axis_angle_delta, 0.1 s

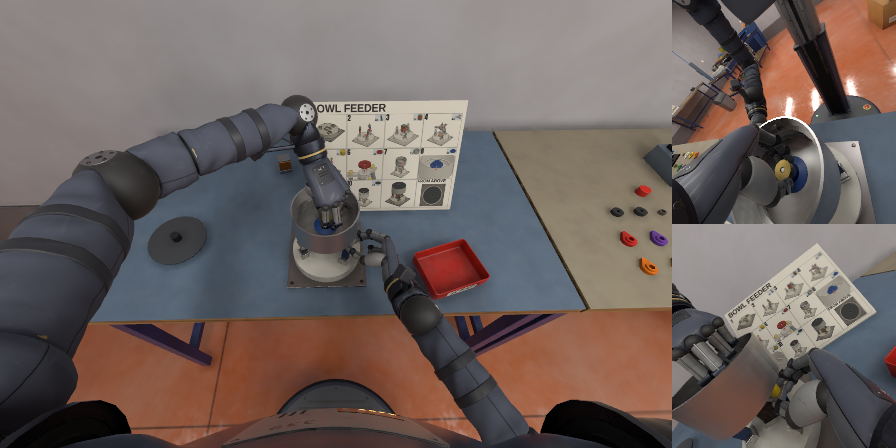R 468 -39 106, 46 83 -31, 88 -48 0, 14, tips 15 32 123, 24 61 125, 5 61 125, -10 43 56, -22 42 51. L 502 29 162, 0 1 -100, 84 54 0, 18, tips 9 -30 123, 25 -59 124, 7 -67 125, -10 -42 56, -22 -42 51. Base. Head 0 55. Camera 122 1 680, 57 0 -82, 0 -100 0

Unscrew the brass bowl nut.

right position: 0.0 0.1 0.0; rotation: 0.03 0.84 0.55 0.2; gripper: 0.0; thumb: 0.3 2.6 -1.1; index: -0.2 -1.3 -0.5; middle: 0.0 -1.4 -0.7; ring: 0.0 0.1 0.0; little: 0.0 0.0 0.0
left position: 0.1 -0.2 0.0; rotation: -0.02 0.00 1.00 21.5; gripper: 0.3; thumb: 1.2 -2.9 -1.1; index: -0.3 1.1 -0.4; middle: -0.2 1.8 -0.7; ring: 0.0 -0.1 -0.1; little: 0.1 0.1 0.1
base: 0.0 0.0 0.0
